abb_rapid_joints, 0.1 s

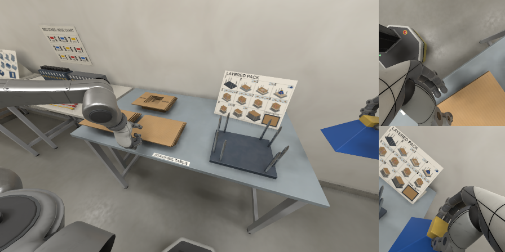R joints 58 107 -46 127 78 -59 52, 567 -452 310, 11 -1 -99, 99 -6 11, 32, tips 14 26 134, 26 74 135, 8 74 136, -11 46 60. L joints 68 98 -67 133 -96 68 53, 464 337 157, 82 -4 -58, 58 -2 82, 38, tips 14 -24 134, 26 -78 135, 7 -78 135, -11 -44 71. Torso joints 695. Base. Head 14 41. Camera 135 20 552, 73 19 -66, 25 -97 0
T_ROB_R: MoveAbsJ [58.4,106.6,-46.0,126.7,77.9,-59.3,51.8], vmax, fine, tool0;
T_ROB_R: g_MoveTo 32.3;
T_ROB_R: Set_thumb [14.5,25.6,134.2];
T_ROB_R: Set_index [26.1,73.8,135.5];
T_ROB_R: Set_middle [7.8,74.3,135.7];
T_ROB_R: Set_ring [-10.7,46.2,60.3];
T_ROB_L: MoveAbsJ [67.9,97.8,-67.2,133.3,-95.6,68.0,52.9], vmax, fine, tool0;
T_ROB_L: g_MoveTo 37.6;
T_ROB_L: Set_thumb [14.2,-23.9,133.8];
T_ROB_L: Set_index [25.8,-77.5,135.3];
T_ROB_L: Set_middle [7.1,-77.9,135.2];
T_ROB_L: Set_ring [-10.9,-43.7,71.4];
Set_torso [695.3];
Set_base [0.0,0.0,0.0];
Set_head [14.3,41.3];

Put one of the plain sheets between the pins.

T_ROB_R: MoveAbsJ [58.5,106.7,-46.0,126.8,78.1,-59.3,51.8], vmax, fine, tool0;
T_ROB_R: g_MoveTo 17.7;
T_ROB_R: Set_thumb [17.4,54.6,125.2];
T_ROB_R: Set_index [24.0,58.9,131.4];
T_ROB_R: Set_middle [6.3,60.9,130.7];
T_ROB_R: Set_ring [-10.7,45.4,60.9];
T_ROB_L: MoveAbsJ [64.6,95.2,-68.7,132.8,-100.7,65.9,55.0], vmax, fine, tool0;
T_ROB_L: g_MoveTo 37.5;
T_ROB_L: Set_thumb [14.1,-24.0,133.8];
T_ROB_L: Set_middle [7.4,-77.4,135.2];
T_ROB_L: Set_ring [-11.1,-43.7,70.9];
Set_base [0.0,-0.2,0.0];
Set_head [14.2,41.4];
